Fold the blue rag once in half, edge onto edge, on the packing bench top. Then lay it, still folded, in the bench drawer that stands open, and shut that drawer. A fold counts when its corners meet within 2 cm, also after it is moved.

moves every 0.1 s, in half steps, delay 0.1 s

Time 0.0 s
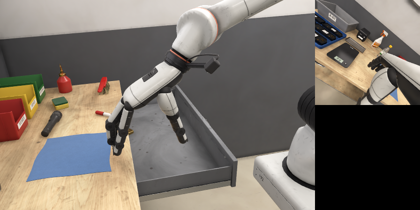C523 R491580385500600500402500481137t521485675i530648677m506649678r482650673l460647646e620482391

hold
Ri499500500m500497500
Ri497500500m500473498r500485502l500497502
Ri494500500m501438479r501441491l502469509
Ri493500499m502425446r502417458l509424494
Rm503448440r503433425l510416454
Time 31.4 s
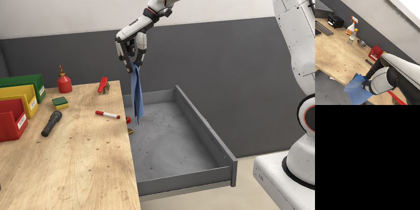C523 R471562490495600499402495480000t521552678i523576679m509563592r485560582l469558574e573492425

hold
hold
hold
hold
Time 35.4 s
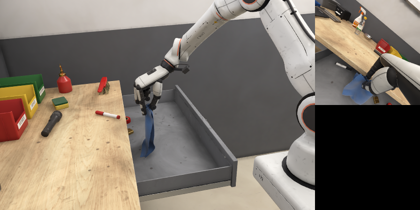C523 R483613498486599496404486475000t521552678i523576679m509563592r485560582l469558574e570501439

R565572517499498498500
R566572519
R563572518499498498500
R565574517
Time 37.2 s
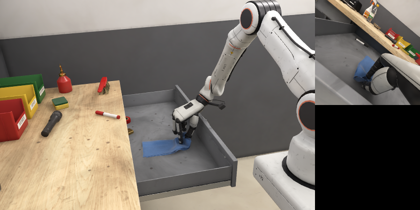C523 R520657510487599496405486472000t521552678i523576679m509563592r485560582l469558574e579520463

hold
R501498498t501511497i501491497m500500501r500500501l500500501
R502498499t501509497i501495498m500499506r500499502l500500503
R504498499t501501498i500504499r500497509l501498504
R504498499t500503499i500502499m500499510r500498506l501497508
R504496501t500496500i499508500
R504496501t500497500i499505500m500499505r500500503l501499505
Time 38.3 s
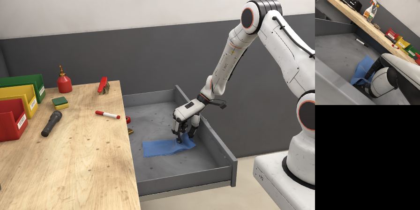C523 R521657511487599496405486472005t521548677i522585678m509562606r486558592l470555584e580520463

R491468498t500494500i499506500
R485450500t501498500i500502500
R488430503499502502500t500496500i499504500
R498416507497504505500t500498500
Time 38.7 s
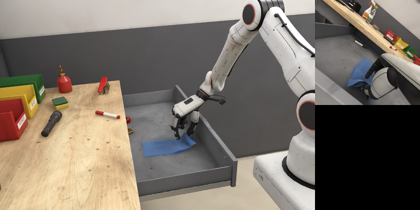C523 R519650511487599496405486472012t521543677i522589678m509562606r486557594l470555584e580516460

R503410512499506504500
R506404513498508507500
R506402513498508507500i500501500
R506410513497508505500
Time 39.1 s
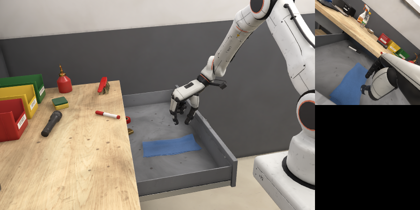C523 R519631513482598496404482477014t521541677i521591678m509562606r486557594l470555585e583507453

R502444508
hold
hold
hold
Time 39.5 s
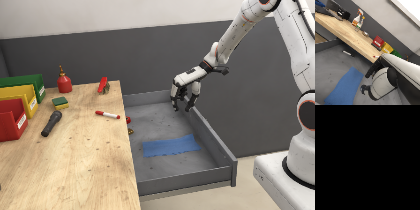C523 R520618515480598496404480481014t521541677i522591678m509562606r486557594l470555585e586502448

R501498498501500502500
hold
R522498511t500503499i500498499m500500499r500500499
R559496533499500502500t501507499i501494499m500500496r500500496l500501497
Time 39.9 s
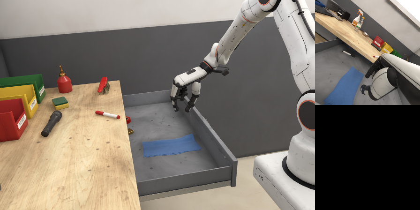C523 R520618515479598496404479481014t521541677i522591678m509562606r486557594l470555585e586503448

R586496549499500504500t500501500i499500500m499500500r500499500l500501500
R596496554499500504500t500502500i500498500m500500499r500500499l500500499
R594500553499500504500t500499501i500501501m500500502r500500502l501500502
R594504553499500504500t500501500i500499500m500500501r500500501l501500501
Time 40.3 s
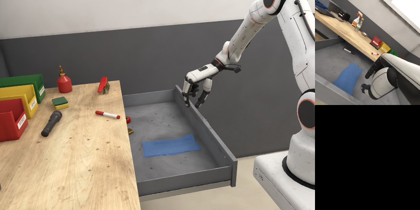C523 R536618525477597496405476481009t521545676i522589677m509562605r486557593l469556583e593506454

R593516551499500504500t500504499i500496499m500500496r500501497l501501498
R593526549497502505500t500501500i500499500m499500500r500500501l500500501
R587540544498504507500t500504499i500497499m500500499r500500499l500500499
R580556540498504507500t500504499i500497499m500500496r500500496l500500496
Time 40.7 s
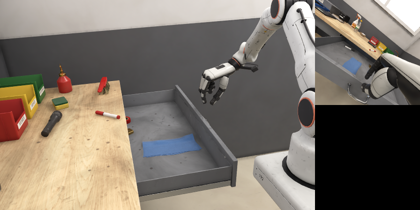C523 R556621537472596494406472482005t522547676i522586677m509562603r486557592l470556583e602516463

R567574531500504506500t500499500i500501500m500500502r500500501l500500501
R548590522501502504500t500501500i501499500m499500501r500500501l501500500
R528600513501502502500t500502500i501498500m499500496r500501497l501501498
R510606506m500500495r500500496
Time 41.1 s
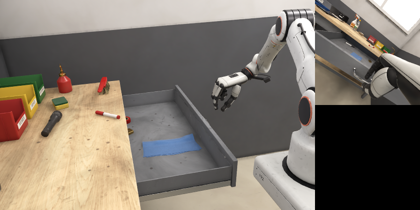C523 R570636544467594494407466484004t522549676i523585677m509562604r486557592l470556583e611532472

R500608500t499496501i499504501m500500503r500500503l500500502
R497608497m500499505r500499504l500498504
R497584497m499499504
R497538497m499500502r500500502l500500502
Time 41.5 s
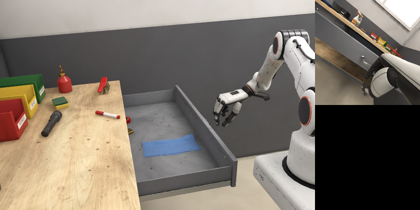C523 R572659545466594493407465485005t521547676i523586678m508562603r486557592l470556583e613549478

R498506499t500499500
hold
Ri501500500
hold
